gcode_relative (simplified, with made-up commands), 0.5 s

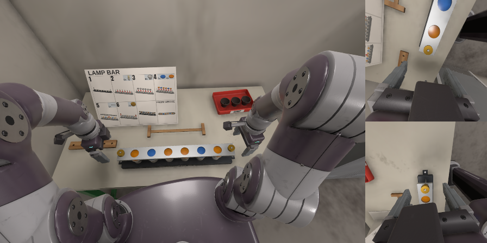R 249 -298 163, 1 0 -100, -100 0 -1, 84. L 323 229 173, 0 -1 -100, -100 -1 0, 94. Base. Camera 10 -13 743, 55 -10 -83, -19 -98 0

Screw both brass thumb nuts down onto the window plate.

T1 G91 G1 X-11.5 Y-33.9 Z28.8 A-0.3 B0.4 C12.5 S93.5
T2 G91 G1 X-0.7 Y21.6 Z16.0 A-0.2 B0.1 C-6.8 S93.7
